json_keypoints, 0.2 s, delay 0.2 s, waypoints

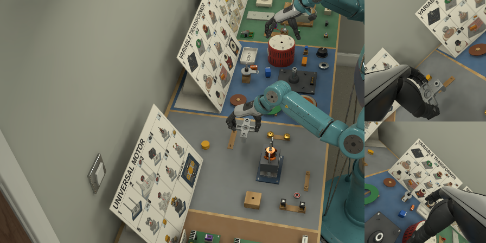R 419 -209 1048, 0 0 -100, 100 0 0, 96, tips 15 -12 123, 21 106 124, 4 106 125. L 489 219 971, 1 0 -100, -100 -1 -1, 61, tips 15 -9 125, 23 -84 125, 6 -84 125. Base. Camera 262 1402 2280, 25 -65 -72, -96 -26 -10
{"right": {"points": [419.0, -209.4, 1168.3, 361.0, -209.3, 1048.3, 477.0, -209.3, 1048.3], "thumb": [15.1, -11.9, 123.1], "index": [21.2, 105.6, 124.3], "middle": [4.1, 106.2, 125.3]}, "left": {"points": [487.9, 220.0, 1090.8, 448.7, 219.1, 970.5, 529.2, 219.7, 971.2], "thumb": [15.2, -8.6, 124.5], "index": [23.2, -84.2, 125.0], "middle": [6.0, -84.3, 125.0]}, "base": [0.0, 0.0, 0.000]}

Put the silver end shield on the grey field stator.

{"right": {"points": [418.8, -209.4, 1168.4, 360.8, -209.4, 1048.4, 476.8, -209.4, 1048.4]}, "left": {"points": [397.8, 284.1, 1144.3, 364.3, 283.7, 1024.4, 430.7, 283.6, 1024.3], "thumb": [16.2, -29.8, 122.5], "index": [22.5, -72.8, 124.2], "middle": [5.7, -74.0, 123.2]}, "base": [-0.1, 0.3, 0.000]}
